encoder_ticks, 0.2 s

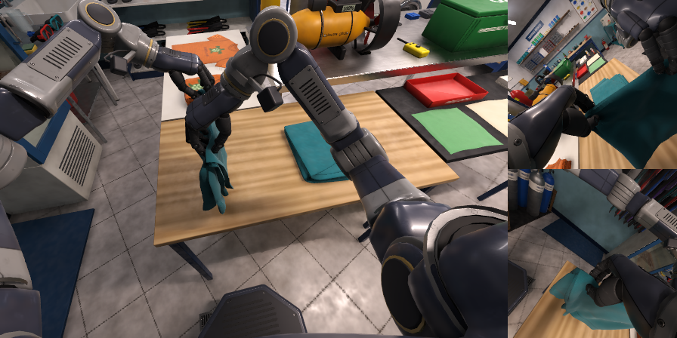R joints 17 70 -43 95 86 -100 -21, 405 -6 1116, 0 5 -100, 0 100 5, 2, tips 17 44 121, 21 62 125, 5 60 125, -13 58 122, -28 57 109. L joints 18 95 -82 43 135 -76 -67, 596 4 1116, 0 -25 -97, 0 97 -25, 2, tips 18 -44 122, 21 -61 126, 4 -60 125, -13 -55 122, -27 -56 109. Torso joints 590. Base. Camera 94 -29 1444, 59 -12 -80, -22 -98 -1
2238,2846,1558,3133,3024,910,1813,2,17,44,121,21,62,125,5,60,125,-13,58,122,-28,57,109,2253,3129,1112,2537,3587,1178,1286,2,18,-44,122,21,-61,126,4,-60,125,-13,-55,122,-27,-56,109,590,0,0,2048

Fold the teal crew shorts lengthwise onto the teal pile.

2239,2846,1559,3134,3024,910,1814,0,18,64,112,21,46,119,4,53,121,-13,56,121,-27,57,109,2253,3129,1113,2537,3587,1178,1286,0,19,-66,111,20,-42,119,5,-52,121,-13,-54,122,-27,-57,109,590,0,0,2048
